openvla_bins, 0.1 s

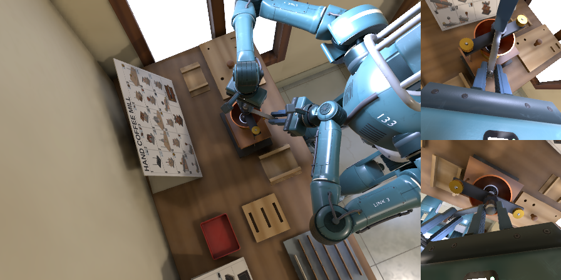R 114 -109 1095, 9 30 95, -87 -44 23, 23. L 205 -70 1104, -61 0 79, 33 -91 26, 16. Base. Camera 1241, -9 -30 -95

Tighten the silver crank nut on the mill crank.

128 128 128 130 136 152 43 128 128 128 128 128 128 38 128 128 128
